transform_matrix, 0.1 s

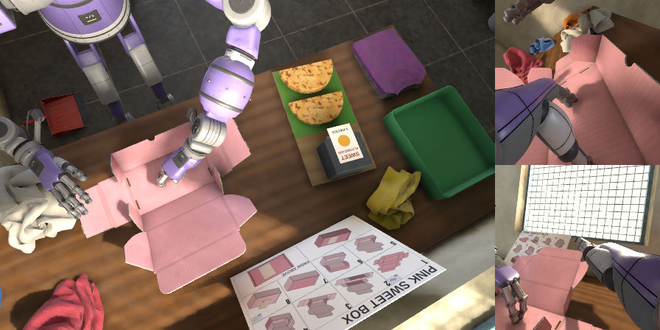R 485 -176 127, 50 55 -67, 82 -4 57, 28, tips 56 104 74, 26 140 101, 5 154 102, -17 145 97. L 525 22 15, 1 -3 -100, -12 99 -3, 96, tips 15 13 122, 23 -106 124, 6 -106 125, -10 -40 66. Base. Camera 776 39 843, -20 20 -96, 49 87 8
right matrix: -0.294 0.818 0.495 0.485 0.832 -0.036 0.553 -0.176 0.470 0.575 -0.670 0.127; gripper: 0.028; thumb: 0.056 0.104 0.074; index: 0.026 0.140 0.101; middle: 0.005 0.154 0.102; ring: -0.017 0.145 0.097
left matrix: -0.993 -0.117 0.015 0.525 -0.118 0.993 -0.031 0.022 -0.011 -0.032 -0.999 0.015; gripper: 0.096; thumb: 0.015 0.013 0.122; index: 0.023 -0.106 0.124; middle: 0.006 -0.106 0.125; ring: -0.010 -0.040 0.066
base: 0.000 0.000 0.000

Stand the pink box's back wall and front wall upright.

right matrix: -0.392 0.800 0.455 0.492 0.818 0.077 0.570 -0.172 0.421 0.596 -0.684 0.116; thumb: 0.055 0.104 0.074; index: 0.027 0.143 0.097; middle: 0.005 0.153 0.102; ring: -0.017 0.144 0.098
left matrix: -0.992 -0.123 -0.005 0.524 -0.123 0.992 0.005 0.024 0.005 0.005 -1.000 -0.001; gripper: 0.089; thumb: 0.015 0.008 0.123; middle: 0.002 -0.107 0.127; ring: -0.009 -0.040 0.066
